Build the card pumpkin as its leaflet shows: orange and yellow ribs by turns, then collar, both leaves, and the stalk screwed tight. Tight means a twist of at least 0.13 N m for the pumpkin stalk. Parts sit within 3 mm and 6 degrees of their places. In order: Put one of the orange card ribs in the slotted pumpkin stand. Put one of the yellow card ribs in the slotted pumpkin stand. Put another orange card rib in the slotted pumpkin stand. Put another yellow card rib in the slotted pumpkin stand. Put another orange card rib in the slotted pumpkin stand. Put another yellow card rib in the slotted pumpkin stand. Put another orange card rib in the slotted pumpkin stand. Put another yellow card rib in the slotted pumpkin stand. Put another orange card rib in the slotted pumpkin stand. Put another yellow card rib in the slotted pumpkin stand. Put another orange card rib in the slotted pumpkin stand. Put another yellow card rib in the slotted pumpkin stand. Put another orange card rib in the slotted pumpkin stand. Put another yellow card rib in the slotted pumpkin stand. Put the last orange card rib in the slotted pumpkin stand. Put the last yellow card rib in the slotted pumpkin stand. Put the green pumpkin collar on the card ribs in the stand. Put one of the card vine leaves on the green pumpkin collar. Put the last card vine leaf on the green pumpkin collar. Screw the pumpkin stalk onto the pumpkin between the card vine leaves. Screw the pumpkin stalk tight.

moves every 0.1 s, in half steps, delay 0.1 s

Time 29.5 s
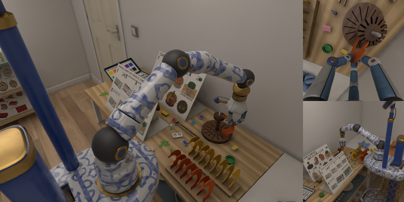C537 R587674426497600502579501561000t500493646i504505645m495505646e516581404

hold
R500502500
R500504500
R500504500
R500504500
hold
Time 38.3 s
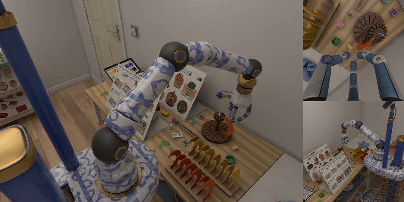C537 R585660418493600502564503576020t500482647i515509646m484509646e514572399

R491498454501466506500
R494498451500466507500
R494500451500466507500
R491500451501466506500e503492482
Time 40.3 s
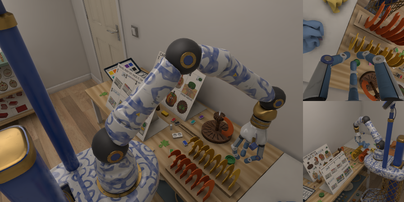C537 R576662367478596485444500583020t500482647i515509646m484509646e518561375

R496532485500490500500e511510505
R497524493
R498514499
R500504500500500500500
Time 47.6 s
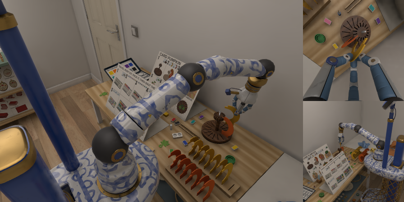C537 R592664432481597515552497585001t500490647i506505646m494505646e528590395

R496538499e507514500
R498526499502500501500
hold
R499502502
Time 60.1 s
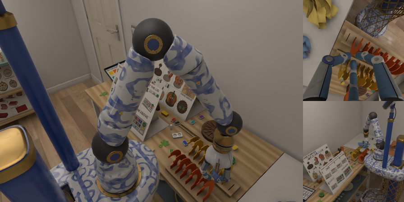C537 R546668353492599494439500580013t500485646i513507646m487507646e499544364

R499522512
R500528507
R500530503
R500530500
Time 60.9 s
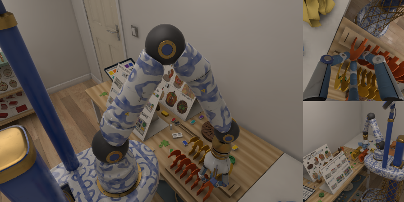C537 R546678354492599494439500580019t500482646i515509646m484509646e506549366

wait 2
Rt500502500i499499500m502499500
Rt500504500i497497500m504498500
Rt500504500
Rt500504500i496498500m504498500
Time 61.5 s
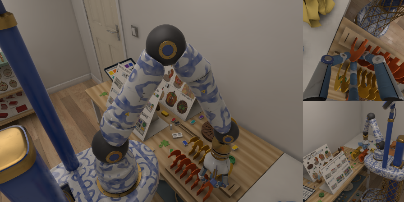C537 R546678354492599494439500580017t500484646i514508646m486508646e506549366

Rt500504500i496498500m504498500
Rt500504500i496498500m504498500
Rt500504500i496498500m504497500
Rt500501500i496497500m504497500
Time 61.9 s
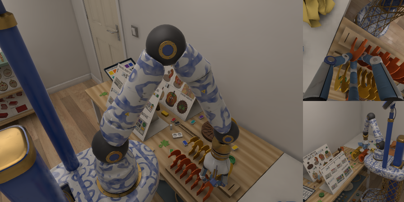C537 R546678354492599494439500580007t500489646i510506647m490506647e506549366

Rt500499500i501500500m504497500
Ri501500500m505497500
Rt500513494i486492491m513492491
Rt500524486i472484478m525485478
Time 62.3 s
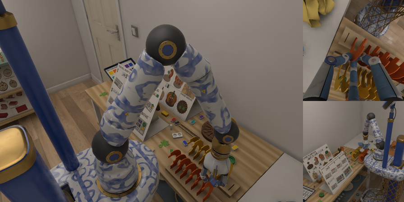C537 R546678354492599494439500580004t500488647i509505647m493504647e506549366

Rt500531478i464479465m533480464
R500498500i466480467m532481466
R500494500m532481467
R499488502t500528480
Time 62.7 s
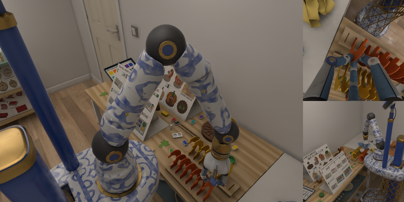C537 R546678354492599494439500580000t500492646i505504645m496503645e506549366

R500474500
R500456500
R499440502
R499426502
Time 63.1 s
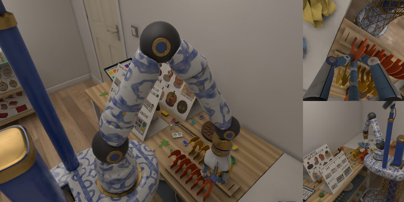C537 R546672354492600494439500580000t500492645i505504645m496504645e501546365

R500412503
R501404506
R508408516502504501500
R521418530502510501500
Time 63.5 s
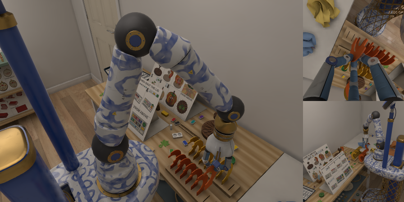C537 R546654355493600494439500580000t500492645i505504645m496504645e488539361

R535442555500516500500
R544466576500520500500
R549486582501522498500
R550498581503524500500e539520545
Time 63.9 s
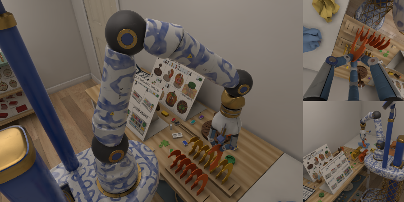C537 R553640366492600495449500586000t500492645i505504645m496504645e486539362

R550498581503524500500
R552494582502524497500
R553494580502524497500
R552496582502524497500
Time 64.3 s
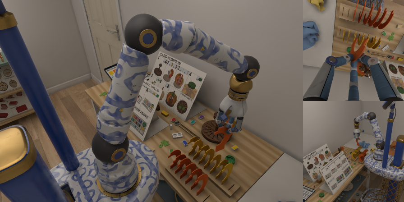C537 R564639384493600497465500594000t500492645i505504645m496504645e494544372

R551498584502524497500
R548498584502524497500
R547498586502524497500
R547498588502524497500
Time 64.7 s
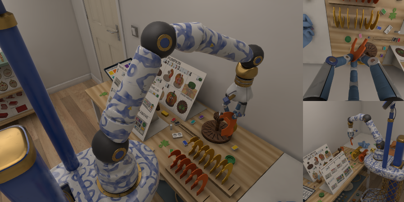C537 R575638403494600499483500599000t500492645i505504645m496504645e503552381

R549500590501524496500
R550500591501524496500
R550498588502524497500
R550504581502524497500
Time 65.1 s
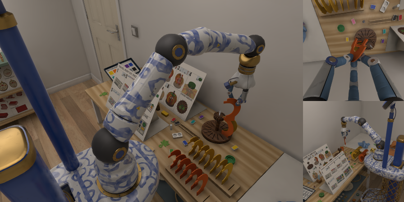C537 R585638423495600500502500600000t500492645i505504645m496504645e513565392

R540534564502518497500
R529566545503512500500
R516584522
R509594504502502501500
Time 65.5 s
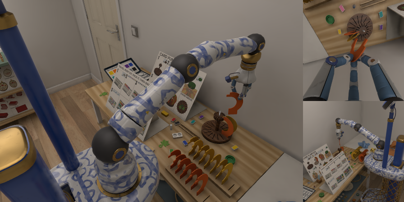C537 R593645437496600501515500599000t500492645i505504645m496504645e524585398

R504590498503500502500
R500580497502500504500
R498566499502500504500e506530509
R499552502502500504500e507530507
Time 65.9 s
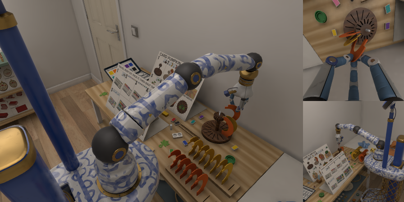C537 R594664438494600502516499599000t500492645i505504645m496504645e526592399

R499536502500500503500
R500522500
R500508500502500501500
R500502500
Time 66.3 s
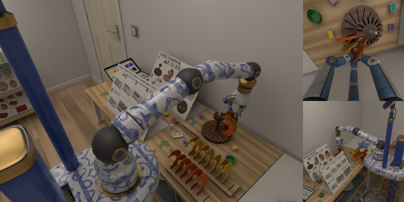C537 R594673438491600502516499599000t500492645i505504645m496504645e527597400

R500500500
hold
hold
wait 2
R502502501502502504500
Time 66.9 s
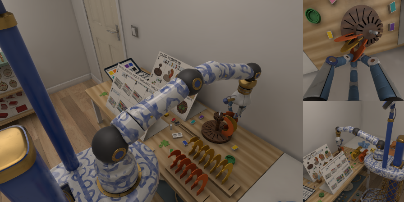C537 R594673438491600503516499599000t500492645i505504645m496504645e528598400

R500502503503502507500
R500502500
hold
hold
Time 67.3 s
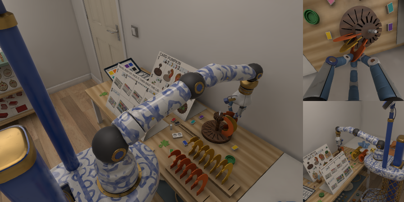C537 R594674439488599504517498598000t500492645i505504645m496504645e529601399

hold
hold
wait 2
R503502500502500501500
R504504498
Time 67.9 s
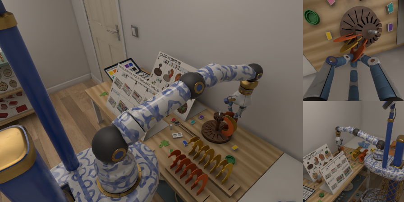C537 R594674439488599504517498598000t500492645i505504645m496504645e529601399

hold
R500502500
R499504502
R499506502
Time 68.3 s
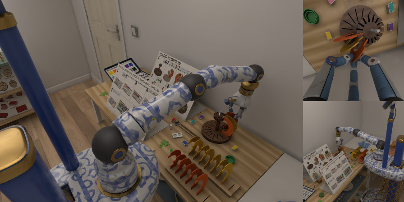C537 R595675438487599505517497598000t500492645i505504645m496504645e530602399

R498506499
R500504497
R498504499
R500504500
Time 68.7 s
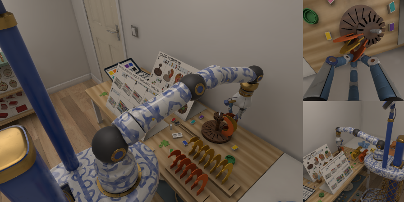C537 R594676438487599505517497598000t500492645i505504645m496504645e530602399

R500502500
hold
hold
hold
hold
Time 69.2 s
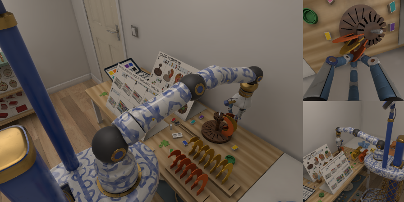C537 R594677438487599505517497598000t500492645i505504645m496504645e530602399

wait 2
R500500503t500515491i481489486m518489486
R501500506t500501500i499500500m501500500
Rt500499500i501500500m499500500
Rt500499500i501501500m499501500
R499500502t500499499i501500499m499500499
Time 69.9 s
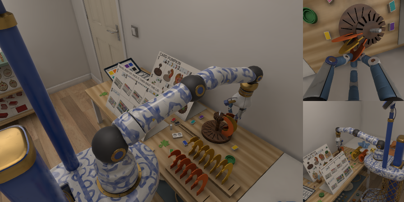C537 R595677439487599505517498598001t500490647i507505646m494505646e530603399

Rt500499499i501501499m498501499
Rt500497499i502501499m498501499
Ri502501500
Rt500498499
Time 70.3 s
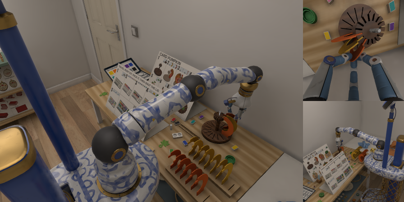C537 R594677439487599505517497598005t500487646i508506645m493505645e530603399

Rt500500501i502501501m497502501
Rt500500501i503501501m496502501
Rt500500501
hold
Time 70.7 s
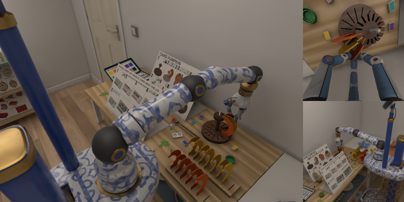C537 R594677439487599505517497598010t500486646i511507646m490507646e530603399

R500496500t500499500m498500500
R500490500
R501476498
R501462498
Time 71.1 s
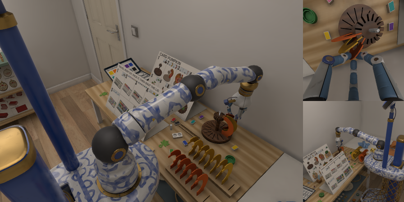C537 R594676439487599505517497598013t500485646i512507646m487508646e530603399

R501444498
R497434493500498500500
R486448468500490500500
R474468444500480497500
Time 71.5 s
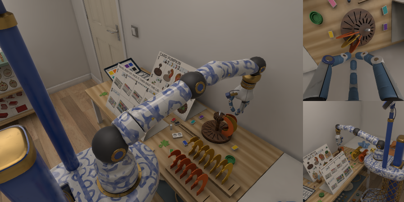C537 R595664438488599505517497599014t500485646i512507646m487508646e530598398

R465484425498474496500
R463494414498472496500
R466500414498470496500
R470500415498468496500
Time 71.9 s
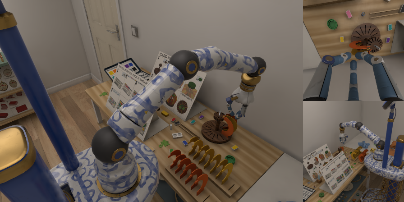C537 R588660423490599503499497600014t500485646i512507646m487508646e521575393

R470500415497468498500e472450470
R469500413498470496500
R468500415498470496500
R465500415498470496500
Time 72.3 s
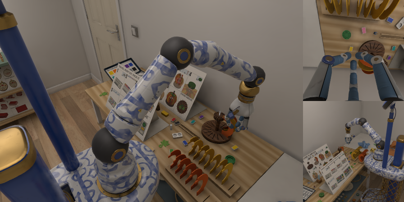C537 R581661404493600500475498597014t500485646i512507646m487508646e514562386

R463500414498470496500
R463498411500470497500
R468502415500472497500
R475508422500474497500
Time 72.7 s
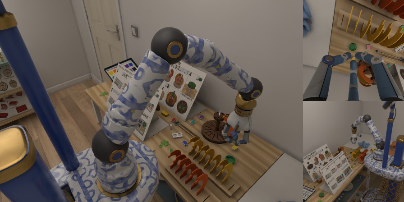C537 R574661385497600499453499588014t500485646i512507646m487508646e508553375

R481518442500480497500
R487530461498488499500
R494530481500494500500
R501524496500498500500
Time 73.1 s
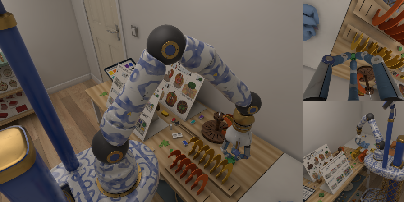C537 R569665371499600499440500580014t500485646i512507646m487508646e507550369

R501514498
R500506500
hold
hold
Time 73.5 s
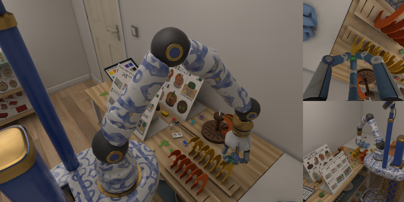C537 R569668371499600499439500579014t500485646i512507646m487508646e509551368

hold
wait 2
R498510503t500497500i503502500m498501500
R498522506
R499530504502498501500e516514509
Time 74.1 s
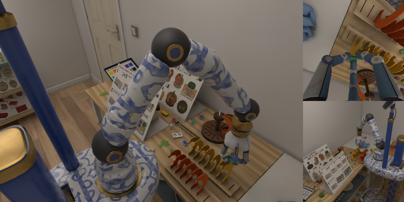C537 R569670371499600499439500580016t500484646i513508646m486508646e509552369

R500532500
R500528497
R500522497
R500514500
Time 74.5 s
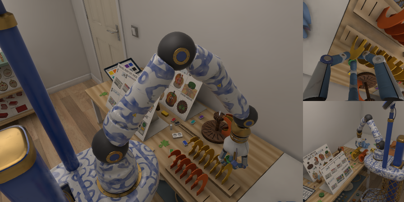C537 R569677371498600500439499579019t500482646i515509646m485509646e513555370

R500508500
R500504500
hold
hold
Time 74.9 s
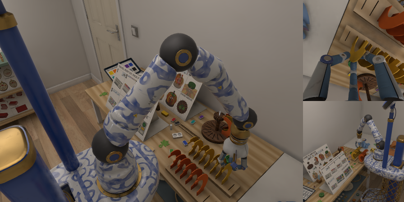C537 R569678371498600500439499579019t500482646i515509646m485509646e514556370

Rt500502500i498499500m502499500
Rt500504500i496498500m503498500
Rm503498500
Rt500504500i496498500m504498500
Rt500504500i496497500m504498500
Rt500504500i496497500m504498500
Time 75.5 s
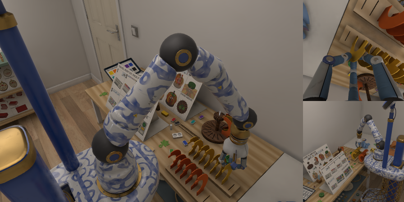C537 R569678371498600500439499579010t500487646i511507647m489507646e514556370

Rt500504500i496497500m504498500
Rt500499500i495497500m504498500
Rt500499500i495497500m502498500
Rt500506497i493495495m506496496
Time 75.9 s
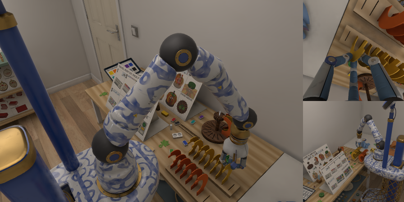C537 R569678371498600500439499579004t500488647i508505647m492505647e514556370

Rt500519490i479488483m520488484
Rt500529481i469482469m531482470
Rt500530479i467481466m533481467
R500498500i468481467m532481468
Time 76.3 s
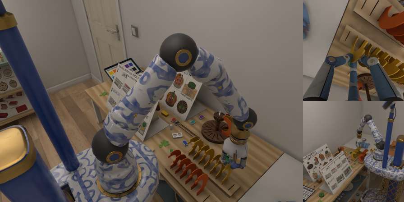C537 R569678371498600500439499579000t500491646i504503645m494503645e514556370

R500494500t500528480m532481469
R500486500
R499472502
R499458502
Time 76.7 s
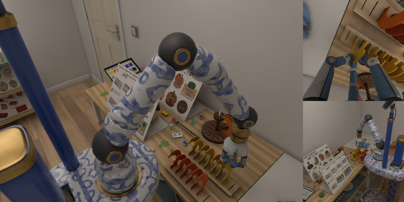C537 R569676371498600500439499579000t500492645i504504645m495504645e514555370

R500442500
R501430498
R500418500
R500410503500502500500
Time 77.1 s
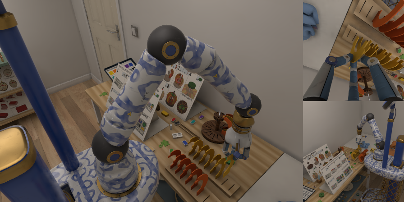C537 R569662371499600500439499579000t500492645i504504645m495504645e507550368

R503410510
R508418523500504500500
R516440549500508500500
R524462572501512498500
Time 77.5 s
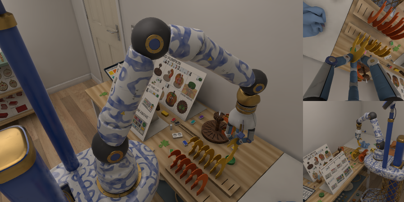C537 R570644375500600500441500581000t500492645i504504645m495504645e498544366

R529482583501514498500e516516539
R532494585501514498500
R534496586502514497500
R534496586502514497500
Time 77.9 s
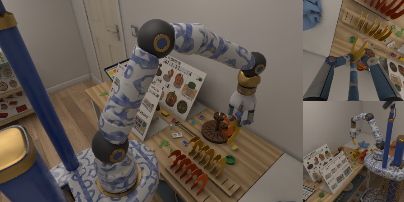C537 R577640393501600500450500586000t500492645i504504645m495504645e501548373

R531496587502514497500
R529496590502514497500
R529494590504514495500
R528496592504514495500
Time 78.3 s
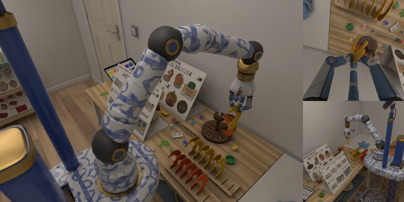C537 R583639413503600501459500591000t500492645i504504645m495504645e507555383

R528496592502514497500
R532496589501514496500
R533498588501514496500
R531504584502514497500
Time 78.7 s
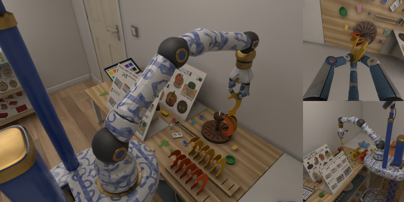C537 R590638433505600501470501595000t500492645i504504645m495504645e513566393

R524536562503510500500
R517568535500506503500
R509586514499502504500
R505592504501500506500
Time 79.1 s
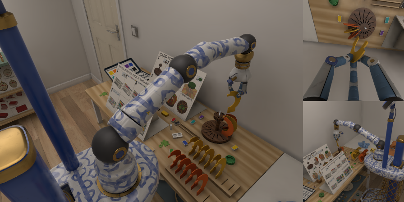C537 R594648445504600500476501597000t500492645i504504645m495504645e522584400

R501584498501500506500
R501572498499500504500
R501560498499500504500
R500546500499500504500
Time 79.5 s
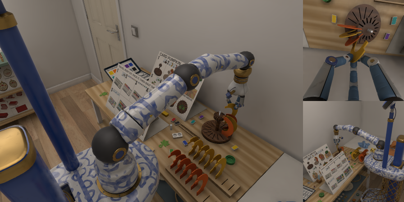C537 R594666445500600499476500597000t500492645i504504645m495504645e525593402

R498534499499500504500
R498522499
R498510499
hold
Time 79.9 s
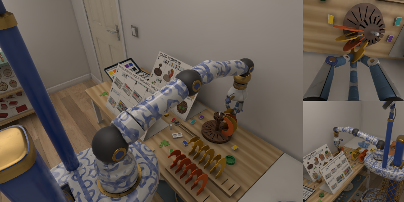C537 R594673445497600499476500597000t500492645i504504645m495504645e527599402

R500500500
hold
hold
R500498500
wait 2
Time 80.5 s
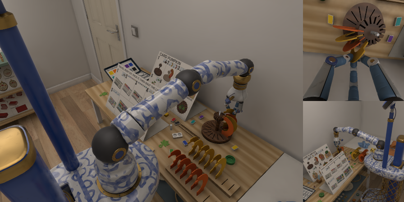C537 R594673445497600499476500597000t500492645i504504645m495504645e527599402

R496504502503498500500
R493506503503496500500
R493504503
hold
